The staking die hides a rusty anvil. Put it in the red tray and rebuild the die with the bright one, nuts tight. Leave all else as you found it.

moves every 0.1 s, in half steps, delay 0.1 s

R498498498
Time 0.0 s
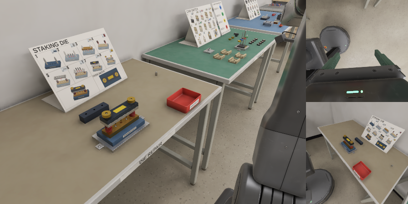C533 R617588402500600500568500573110e568491334

B501497500
B505488500
B511476500
B516464501
B520455501
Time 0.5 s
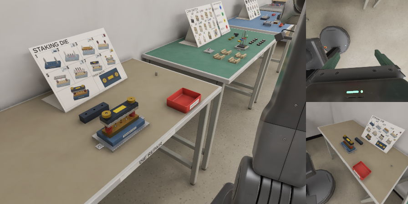C533 R619588409500600500568500573110e569491339

R500502504 B522449501
B524445501
B525444501
B524445500
B522448500
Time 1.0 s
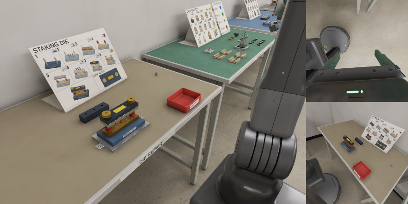C533 R629589441500600500568500573110e580491369

B520455501
B516464501
B511474500
B506485500
hold
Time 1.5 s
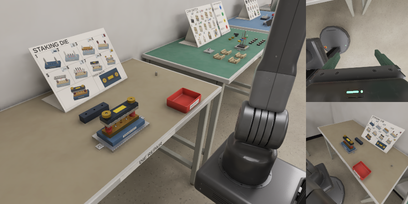C533 R637589462500600500568500573110e588491392

hold
hold
hold
hold
hold
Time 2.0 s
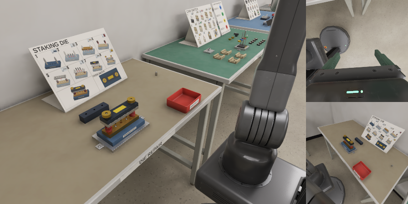C533 R637588462500600500568500573110e588491393

hold
R484498495500502500460
R467498491500504500460
R439498482500506500460
R414498476500508500461
R400498473500512500500
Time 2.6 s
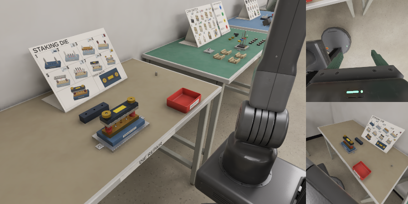C533 R630588460500600500570500571078e585490389

R396498470500516500500
R396498470500518500500
R394498470500520500500
R394498470500522502500
R394498470500524502500
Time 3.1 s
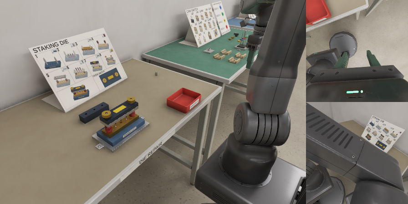C533 R602588452501600500580499560060e577487373

R396498472500526502500
R396498472500526502500
R394498472500526502500
R394498470500528502500
R394498472500528502500
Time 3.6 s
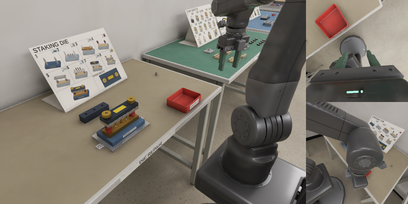C533 R573588445501600500592499539060e578487362

R394498472500528502500
R394498472500530502500
R394498472500530502500
R394498472498528502500
R394498472500526502500
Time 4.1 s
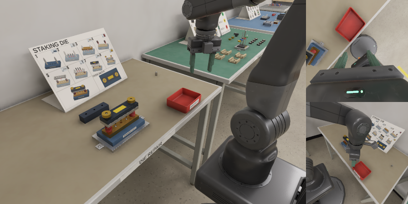C533 R544587437501600500599499512060e580487363

R394498472500526502500
R394498472500524502500
R394500474500522502500
R394498474500522502500
R394498472498520502500
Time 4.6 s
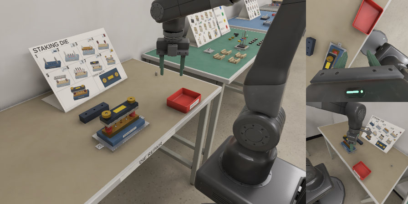C533 R515587429501600501599499488060e573487370

R396500472498516502500
R398502475500514502500
R404506475500512502500
R425518481500508502500
R449528487500504502500
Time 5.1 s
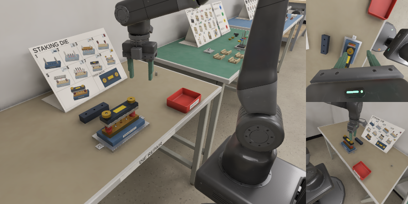C533 R487587422501600500596499473060e556489375

R474526494
R492520497
R500510500
R502504500
hold
